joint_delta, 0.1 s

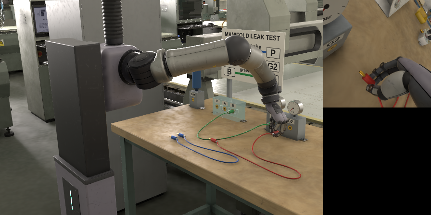R joints 113 48 37 84 94 70 -55, 517 -325 51, 1 29 -96, -8 -95 -29, 8, tips 12 28 104, 20 49 105, 5 48 105, -8 37 47. Torso joints 779. Base. Camera -619 -1169 569, 57 77 -29, 80 -60 -4

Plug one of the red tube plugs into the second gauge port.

R502502499504499500502492t501514496i499493498m500493496r500500500 B500500500
